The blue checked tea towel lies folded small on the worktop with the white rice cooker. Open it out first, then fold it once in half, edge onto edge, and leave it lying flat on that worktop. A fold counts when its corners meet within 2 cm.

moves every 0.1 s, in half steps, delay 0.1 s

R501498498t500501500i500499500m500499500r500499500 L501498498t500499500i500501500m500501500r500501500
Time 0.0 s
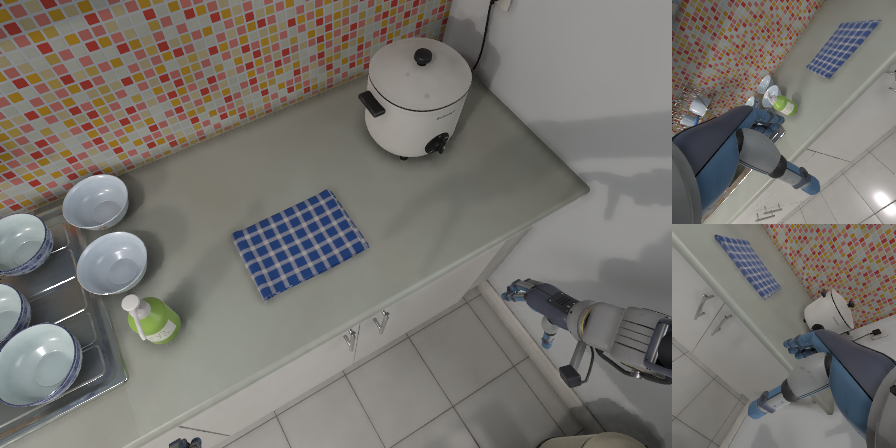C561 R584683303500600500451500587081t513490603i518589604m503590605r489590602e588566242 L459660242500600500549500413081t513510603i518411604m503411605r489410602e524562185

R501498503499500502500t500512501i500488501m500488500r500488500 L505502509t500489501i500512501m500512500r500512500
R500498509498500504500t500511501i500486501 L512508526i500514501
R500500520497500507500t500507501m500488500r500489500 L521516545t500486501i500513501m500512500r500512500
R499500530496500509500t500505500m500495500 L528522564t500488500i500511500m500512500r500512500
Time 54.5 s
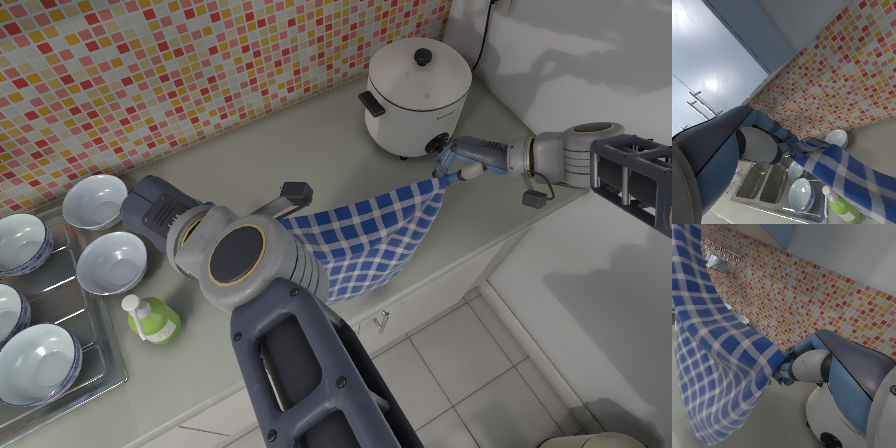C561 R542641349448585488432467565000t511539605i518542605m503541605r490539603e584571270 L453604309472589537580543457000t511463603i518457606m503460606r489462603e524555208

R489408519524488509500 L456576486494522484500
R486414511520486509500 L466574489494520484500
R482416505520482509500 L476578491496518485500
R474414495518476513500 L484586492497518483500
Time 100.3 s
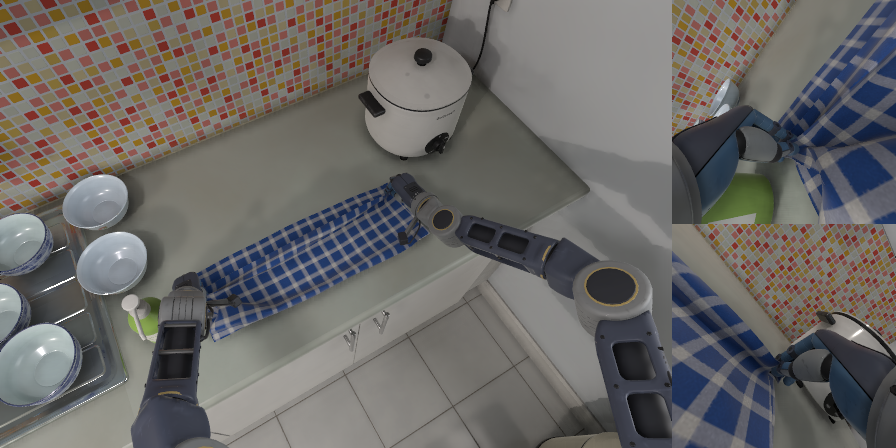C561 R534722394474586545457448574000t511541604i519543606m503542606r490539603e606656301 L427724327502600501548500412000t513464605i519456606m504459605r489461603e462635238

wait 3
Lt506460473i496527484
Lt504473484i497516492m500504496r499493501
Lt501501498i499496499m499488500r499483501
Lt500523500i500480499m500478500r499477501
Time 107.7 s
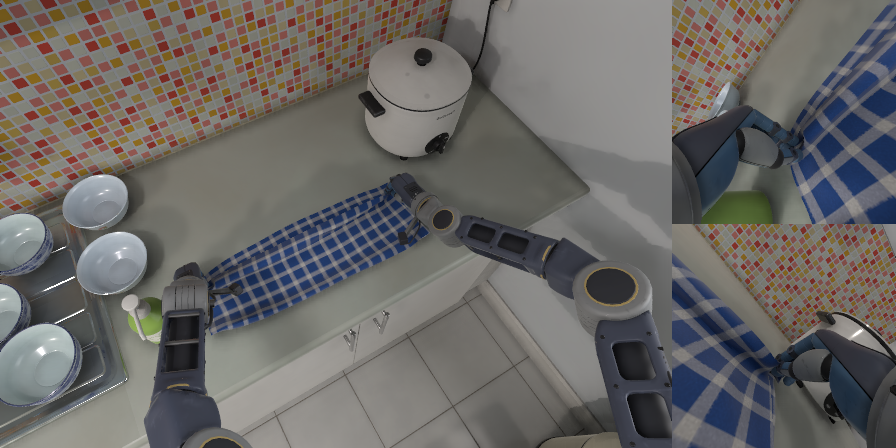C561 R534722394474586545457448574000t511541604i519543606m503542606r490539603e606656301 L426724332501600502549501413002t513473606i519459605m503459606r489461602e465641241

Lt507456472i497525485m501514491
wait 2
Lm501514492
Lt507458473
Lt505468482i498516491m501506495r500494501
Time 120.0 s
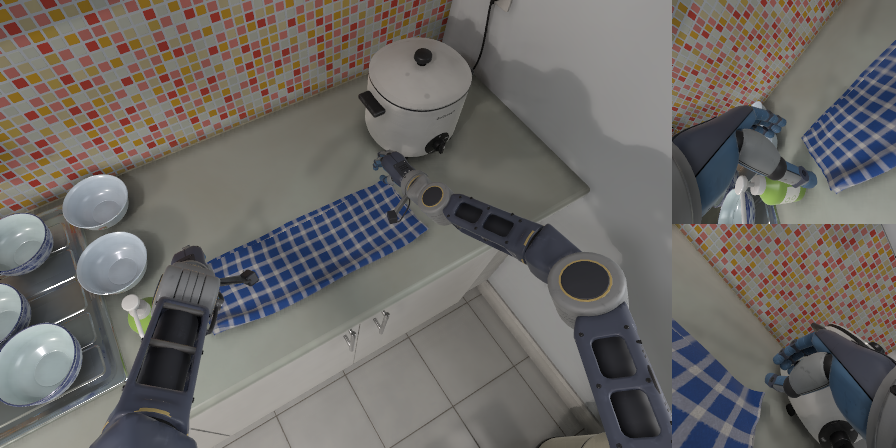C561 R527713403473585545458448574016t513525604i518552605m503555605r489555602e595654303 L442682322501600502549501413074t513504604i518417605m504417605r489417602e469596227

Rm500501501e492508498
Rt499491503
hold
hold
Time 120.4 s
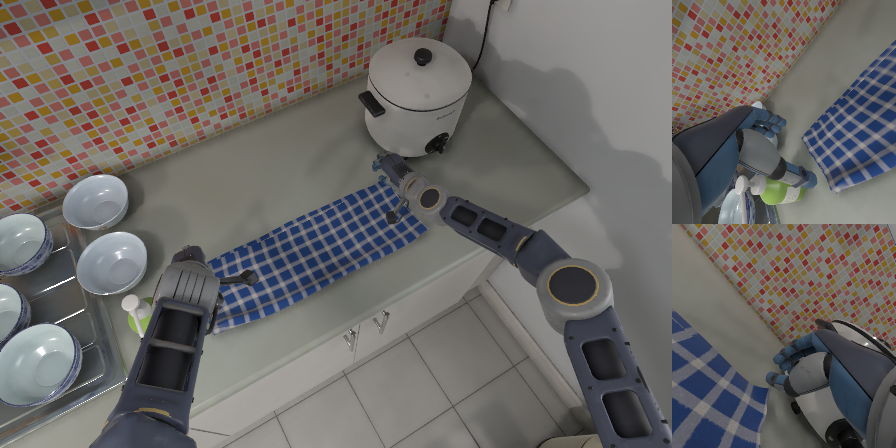C561 R527716404473585545458448574015t513526604i518554605m503554606r489555602e593657303 L442681321501600502549501413074t513504604i518417605m504417605r489417602e469596227

hold
hold
R502496496
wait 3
R503504503
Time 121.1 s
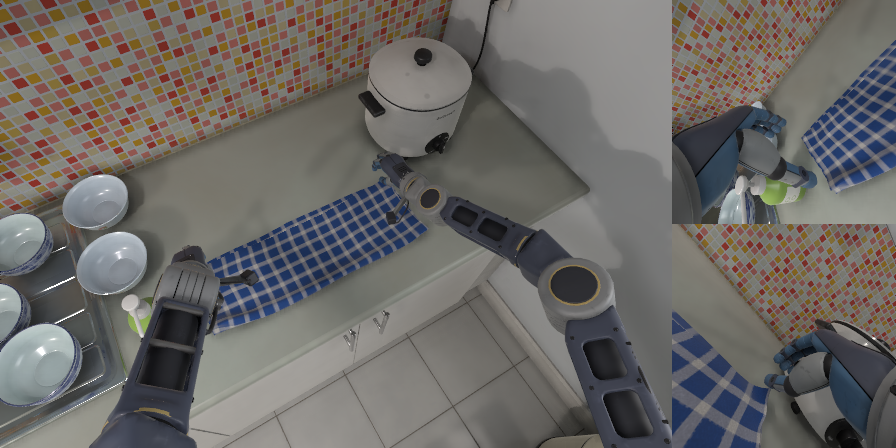C561 R527716404473585545458447574017t513524605i518554605m503554606r489555602e593656303 L442681322502600502549501413074t513504604i518417605m504417605r489417602e469596227

R507514508
R507518510
R507520508
R506516505
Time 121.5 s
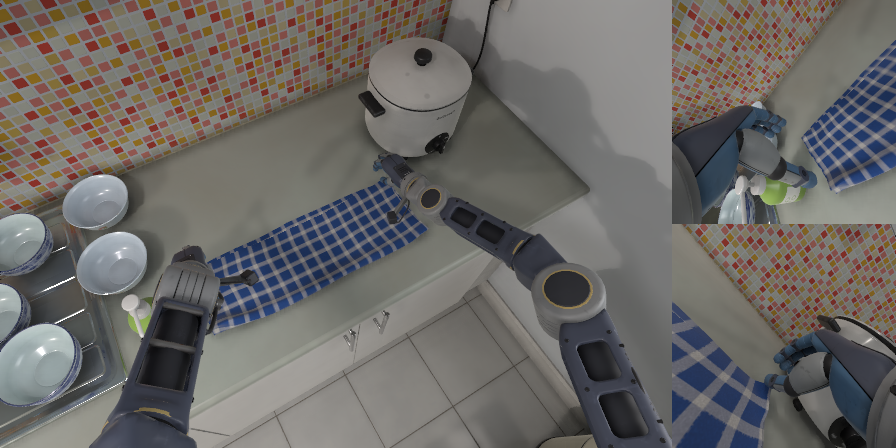C561 R528719406473585545458448574017t513524605i518554605m503554606r489555602e591661302 L442681322502600502549501413074t513504604i518417605m504417605r489417602e469596227

R505512503
R502508501
R501504498
R501500498
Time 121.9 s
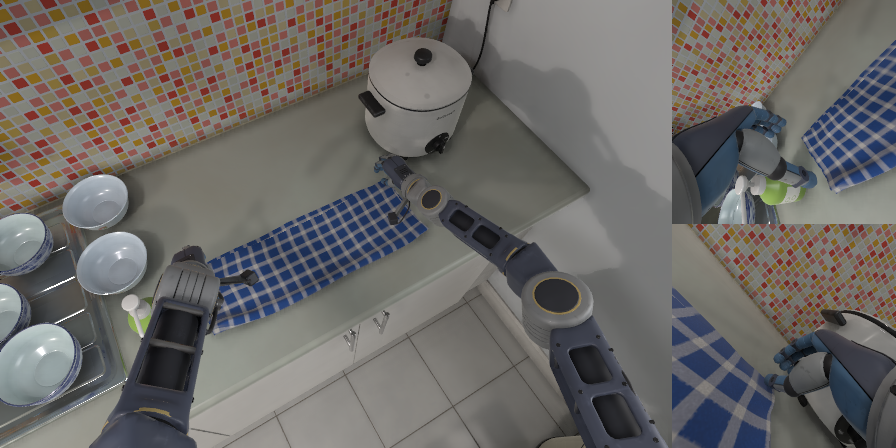C561 R529722407473585545458448574017t513524605i518554605m503554606r489555602e588666300 L442681322502600502549501413074t513504604i518417605m504417605r489417602e469596227

hold
Rt500499500
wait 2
R502498496
hold
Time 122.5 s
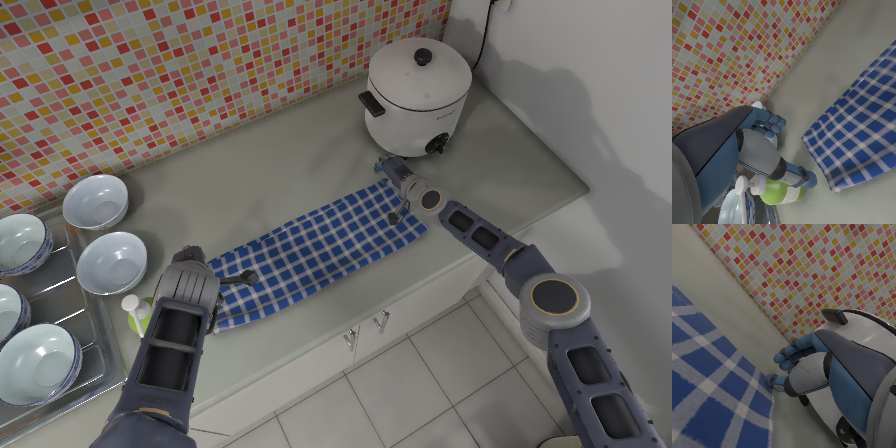C561 R529723407473585545458447574017t513525604i518554605m503554606r489555602e588666300 L442681322502600502549501413074t513504604i518417605m504417605r489417602e469596227

hold
hold
R499494497t500498500
R499486497
R500474496
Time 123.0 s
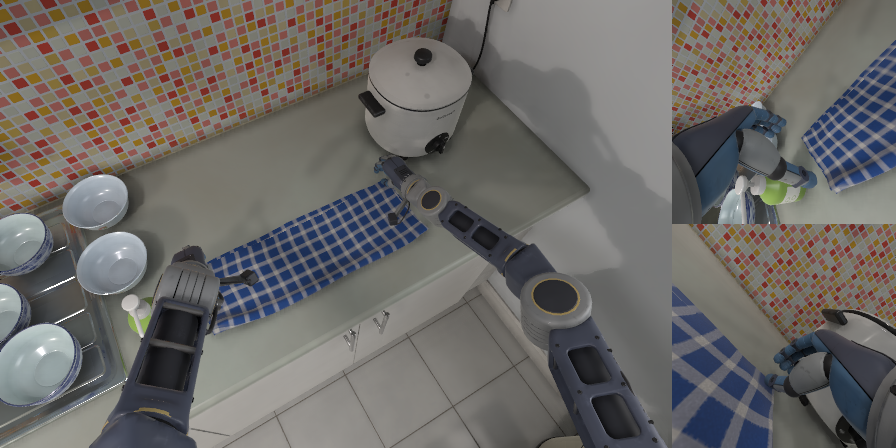C561 R529722407473585545458448574018t513524604i518554605m503554606r489555602e588666300 L442682322502600502549501413074t513504604i518417605m504417605r489417602e469596227

R502464492t500501500
R500456487t500501500
R502456486
R502472490
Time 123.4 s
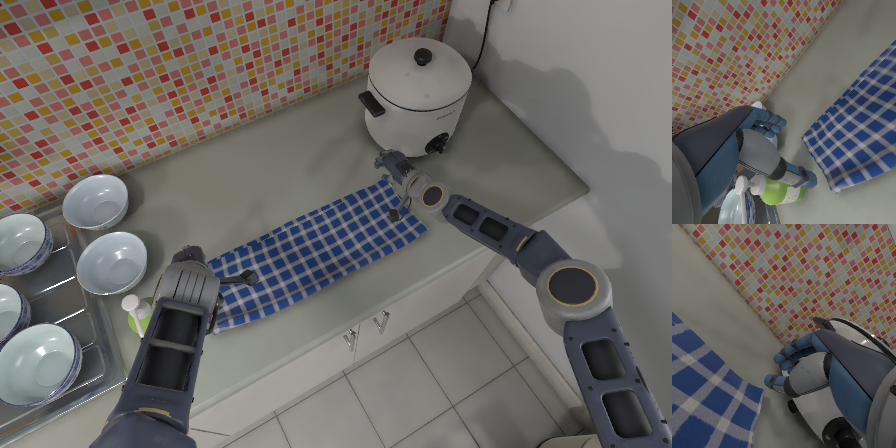C561 R529715405473585545458447574018t513524604i518554605m503554606r489555602e593657302 L442681321502600502549501413074t513504604i518417605m504417605r489417602e469596227

hold
hold
hold
R503514497
R508528497
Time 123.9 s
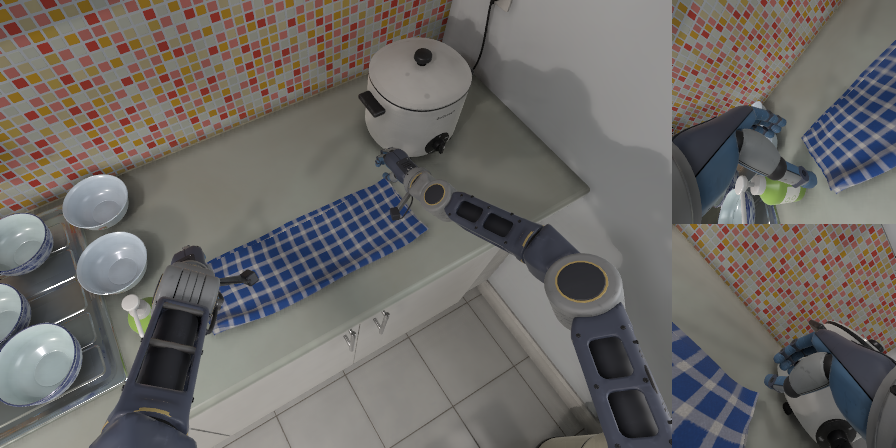C561 R529713405473585545458447574018t513524604i518554605m503554606r489555602e595653303 L442681322502600502549501413074t513504604i518417605m504417605r489417602e469596227

R512532499
R509528500
R507524499
R504518500
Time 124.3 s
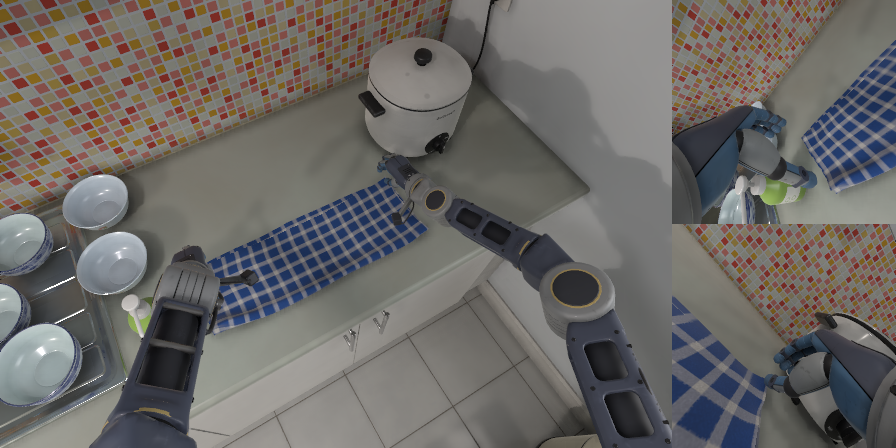C561 R531719405473585545458448574018t513524604i518554605m503554606r489555602e594660302 L442681322502600502549501413074t513504604i518417605m504417605r489417602e469596227

R504512500
R503508499
hold
hold
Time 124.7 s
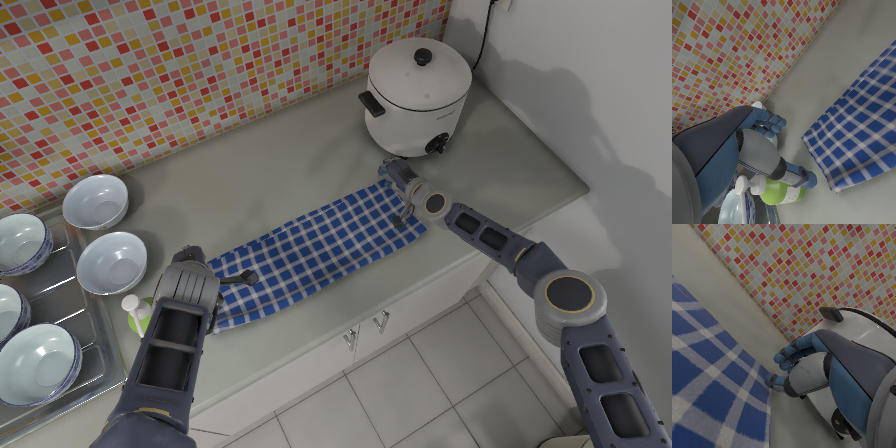C561 R532723405473585545458447574017t513525604i518554605m503554606r489555602e593665301 L442681321502600502549501413074t513504604i518417605m504417605r489417602e469596227

R499500497
hold
Rt500497501
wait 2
R502494496t500483500i500512500m500512499r500511500
R500486496t500471499i500520500m500516500r500516501
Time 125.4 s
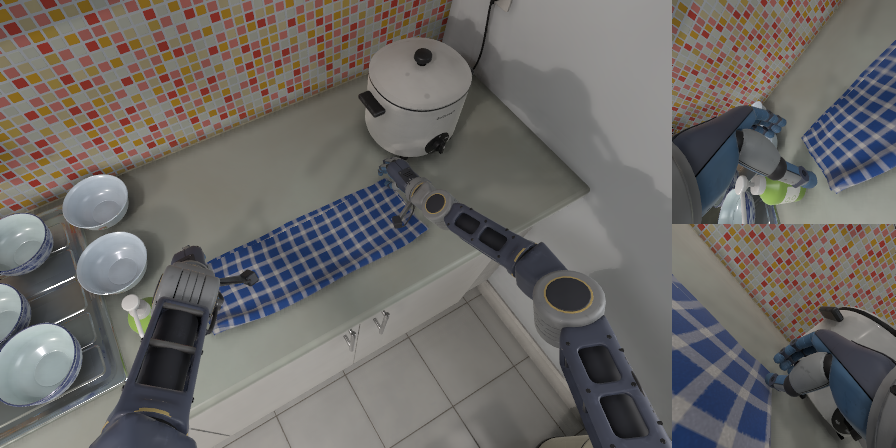C561 R532723405473585545458447574016t513526604i518554605m503554606r489555602e593665301 L442681322502600502549501413074t513504604i518417605m504417605r489417602e469596227

R500468496t500469498m500517500
R502452490t500473497m500511500r500512500e521450512
R504434478t500485497m500506500e540428510
R506424463t500504501
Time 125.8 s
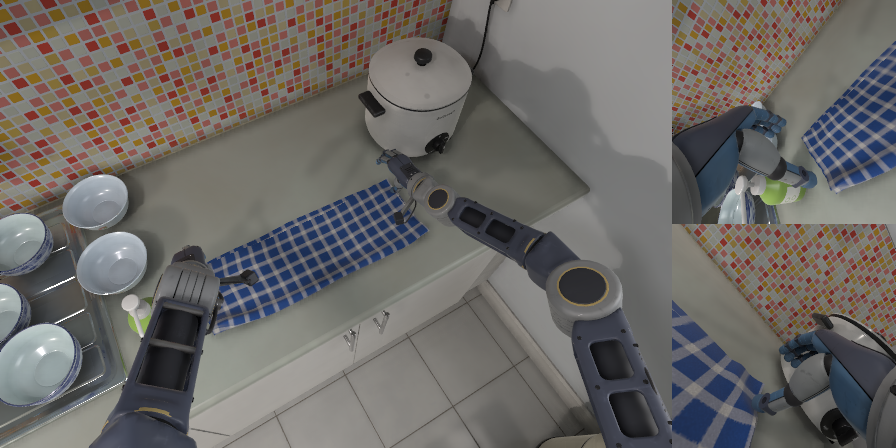C561 R532717405473585545458447574063t513497603i518573605m503571605r489570603e596658302 L442682322502600502549501413074t513504604i518417605m504417605r489417602e469596227

R513420449t500511502
R518420438t500512502
R522422433
R520428432
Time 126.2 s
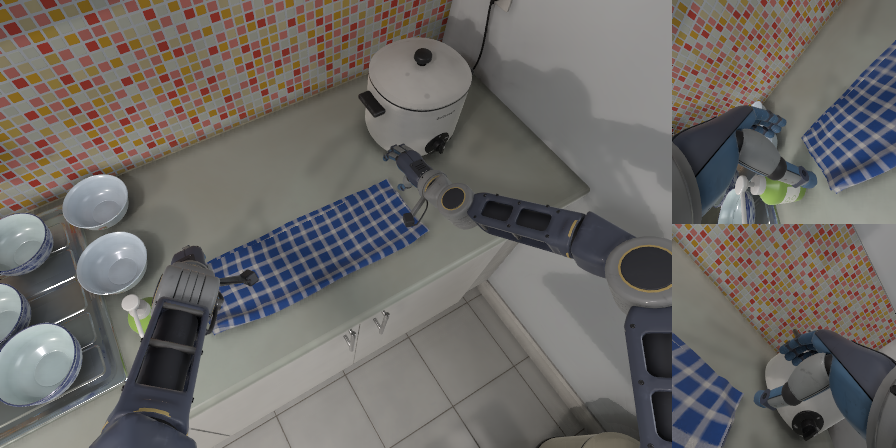C561 R535698393473585546458447574059t513503604i518574605m503574605r489575602e608636302 L442681321502600502549501413074t513504604i518417605m504417605r489417602e469596227

R517436440
R514446447
R511460461
R508474473e514476489
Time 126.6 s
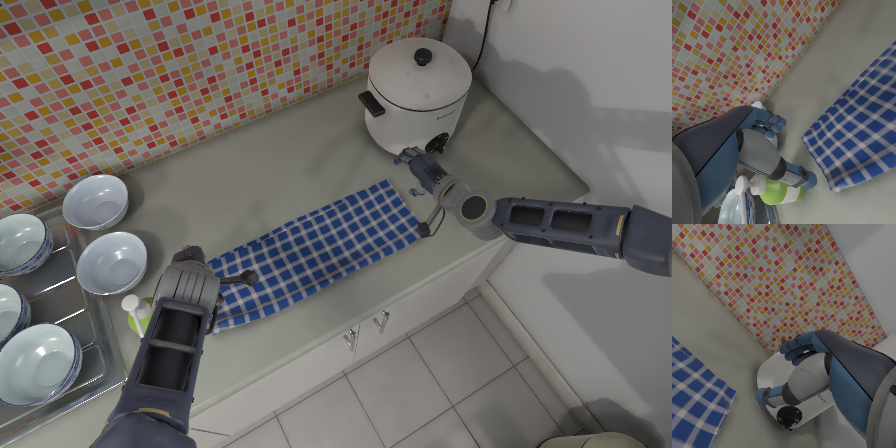C561 R538686380473585546458447574057t513504604i518574605m503574605r489575602e617619297 L442681322502600502549501413074t513504604i518417605m504417605r489417602e469596227

R505488485e507490494
Re501496498
hold
hold
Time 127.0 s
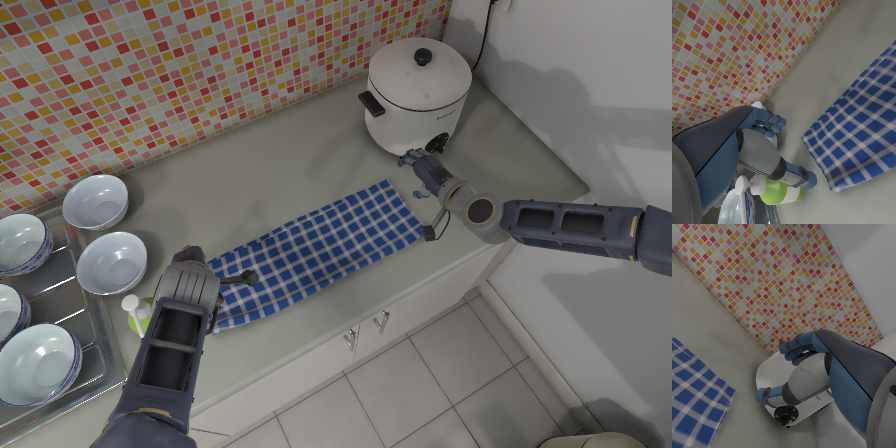C561 R539684378473585545458447574057t513505604i518574605m503574605r489575602e619615295 L442682322502600502549501413074t513504604i518417605m504417605r489417602e469596227

hold
hold
hold
hold
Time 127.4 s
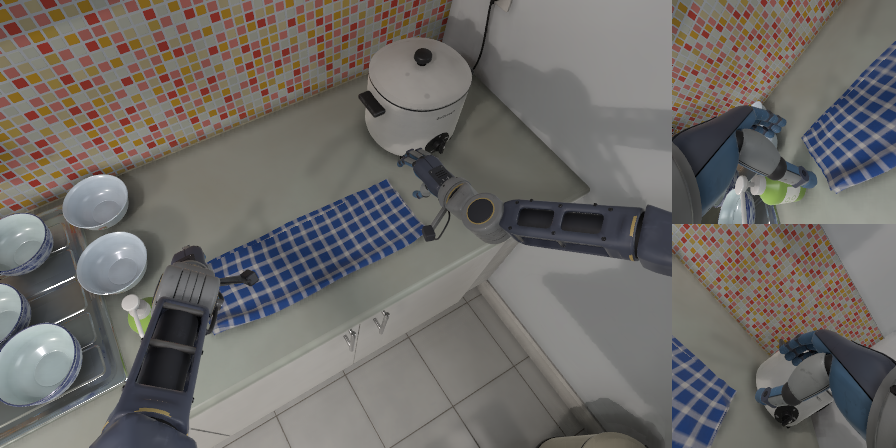C561 R539684378473585545458447574057t513505604i518574605m503574605r489575602e619615295 L442681322501600502549501413074t513504604i518417605m504417605r489417602e469596227

hold
hold
hold
hold
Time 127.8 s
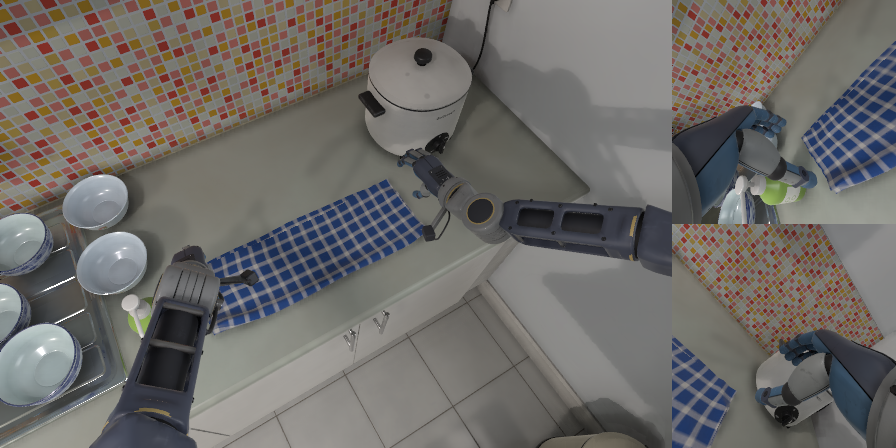C561 R539684378473585545458447574057t513505604i518574605m503574605r489575602e619615295 L442681322501600502549501413074t513504604i518417605m504417605r489417602e469596227

done
